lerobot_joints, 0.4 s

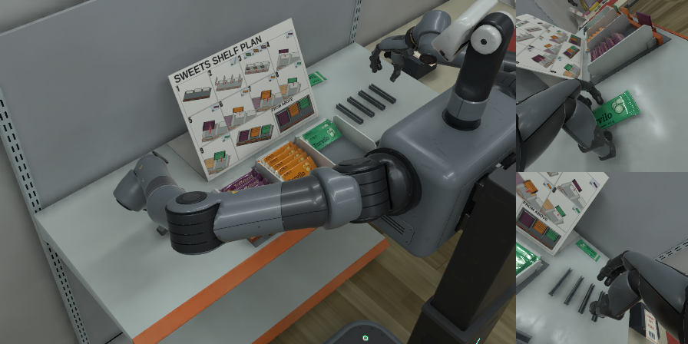R joints -22 73 10 134 50 -62 38, 469 -374 154, 0 0 -100, 100 0 0, 42, tips 17 17 124, 26 76 125, 6 76 125, -13 40 67. L joints 55 80 -80 91 133 -47 -82, 509 334 4, 0 0 -100, -20 98 0, 34, tips 17 -12 112, 27 -81 113, 6 -44 74, -13 -40 67. Torso joints 737. Base. Camera -307 838 1194, 50 -47 -73, -66 -75 3
{"right_j1.pos": -21.6, "right_j2.pos": 73.1, "right_j3.pos": 10.0, "right_j4.pos": 133.7, "right_j5.pos": 49.8, "right_j6.pos": -61.6, "right_j7.pos": 37.9, "right_grip.pos": 44, "right_thumb_x.pos": 16.7, "right_thumb_y.pos": 17.2, "right_thumb_z.pos": 123.7, "right_index_x.pos": 26.2, "right_index_y.pos": 76.1, "right_index_z.pos": 125.0, "right_middle_x.pos": 5.6, "right_middle_y.pos": 75.6, "right_middle_z.pos": 124.6, "right_ring_x.pos": -13.1, "right_ring_y.pos": 39.9, "right_ring_z.pos": 66.8, "left_j1.pos": 55.1, "left_j2.pos": 80.2, "left_j3.pos": -80.2, "left_j4.pos": 91.3, "left_j5.pos": 133.1, "left_j6.pos": -46.9, "left_j7.pos": -81.6, "left_grip.pos": 36, "left_thumb_x.pos": 17.2, "left_thumb_y.pos": -11.6, "left_thumb_z.pos": 111.6, "left_index_x.pos": 27.0, "left_index_y.pos": -81.2, "left_index_z.pos": 112.8, "left_middle_x.pos": 5.6, "left_middle_y.pos": -43.6, "left_middle_z.pos": 74.4, "left_ring_x.pos": -13.1, "left_ring_y.pos": -40.1, "left_ring_z.pos": 66.8, "t1.pos": 736.5, "forward.pos": 0.0, "left.pos": 0.0, "turn_left.pos": 0.0}

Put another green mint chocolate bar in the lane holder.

{"right_j1.pos": -21.6, "right_j2.pos": 73.1, "right_j3.pos": 10.1, "right_j4.pos": 133.7, "right_j5.pos": 49.9, "right_j6.pos": -61.6, "right_j7.pos": 37.9, "right_grip.pos": 44, "right_thumb_x.pos": 16.8, "right_thumb_y.pos": 17.2, "right_thumb_z.pos": 123.7, "right_index_x.pos": 26.7, "right_index_y.pos": 76.1, "right_index_z.pos": 125.0, "right_middle_x.pos": 5.6, "right_middle_y.pos": 75.3, "right_middle_z.pos": 124.5, "right_ring_x.pos": -13.3, "right_ring_y.pos": 39.9, "right_ring_z.pos": 66.2, "left_j1.pos": 54.9, "left_j2.pos": 80.1, "left_j3.pos": -80.3, "left_j4.pos": 91.2, "left_j5.pos": 133.0, "left_j6.pos": -46.5, "left_j7.pos": -81.6, "left_grip.pos": 24, "left_thumb_x.pos": 17.2, "left_thumb_y.pos": -19.5, "left_thumb_z.pos": 108.7, "left_index_x.pos": 26.5, "left_index_y.pos": -75.8, "left_index_z.pos": 110.3, "left_middle_x.pos": 5.6, "left_middle_y.pos": -43.6, "left_middle_z.pos": 74.1, "left_ring_x.pos": -13.1, "left_ring_y.pos": -40.1, "left_ring_z.pos": 66.9, "t1.pos": 736.3, "forward.pos": 0.0, "left.pos": 0.0, "turn_left.pos": 0.0}
